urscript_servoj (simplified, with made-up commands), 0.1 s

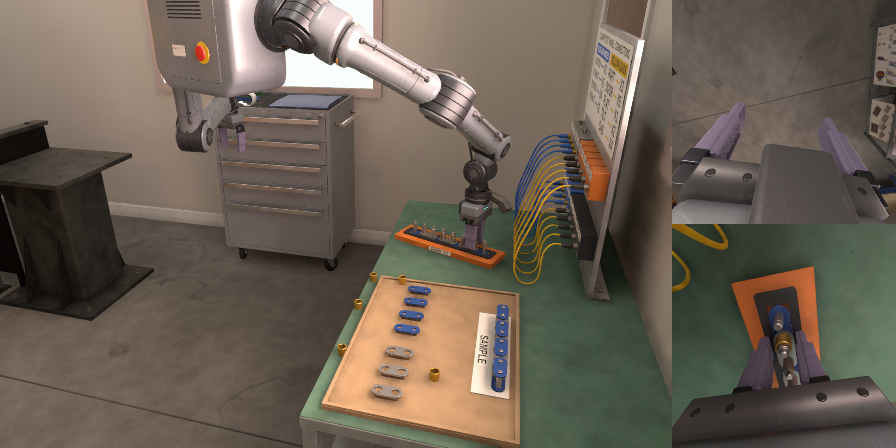R joints 41 54 -68 65 -60 -15 -1, 438 -466 885, 0 0 -100, -100 -4 0, 30. L joints 2 5 35 103 10 -107 -44, 361 501 1008, 0 0 -100, 0 -100 0, 94. Torso joints 633. Base. Camera -777 -1092 1539, 66 63 -41, 68 -73 -2
right: servoj([0.7099, 0.9424, -1.1913, 1.1425, -1.0434, -0.2698, -0.0116])
right: rq_move(173)
left: servoj([0.0293, 0.0800, 0.6046, 1.7966, 0.1671, -1.8702, -0.7674])
left: rq_move(0)
set_torso([0.633])
set_base([0.000, 0.000, 0.0000])

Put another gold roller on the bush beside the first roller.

right: servoj([0.7182, 0.9716, -1.1779, 1.1955, -1.0747, -0.2781, 0.0168])
set_base([0.000, 0.000, -0.0001])
